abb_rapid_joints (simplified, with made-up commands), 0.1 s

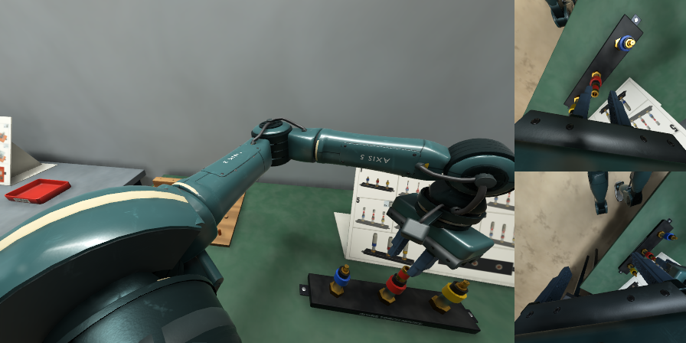R joints 114 48 -67 119 -53 115 -98, 300 -186 341, 0 0 -100, 0 100 0, 110. L joints 94 21 -84 98 -86 97 -128, 432 37 166, 1 1 -100, 43 90 1, 30. Torso joints 380. Base. Head 50 32. Camera 87 68 490, 55 65 -53, 77 -64 0
T_ROB_R: MoveAbsJ [114.1,48.1,-67.5,118.7,-53.3,114.9,-97.7], v10, fine, tool0;
T_ROB_R: g_MoveTo 110.0;
T_ROB_L: MoveAbsJ [94.0,21.2,-84.1,98.1,-85.9,96.8,-127.9], v10, fine, tool0;
T_ROB_L: g_MoveTo 30.0;
Set_torso [379.9];
Set_base [0.0,0.0,0.0];
Set_head [49.9,31.9];

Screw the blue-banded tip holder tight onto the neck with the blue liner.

T_ROB_R: MoveAbsJ [114.1,48.2,-67.5,118.8,-53.3,114.9,-97.7], v10, fine, tool0;
T_ROB_L: MoveAbsJ [94.2,31.0,-83.1,108.3,-84.3,97.7,-117.4], v500, fine, tool0;
Set_base [0.1,-0.1,0.0];
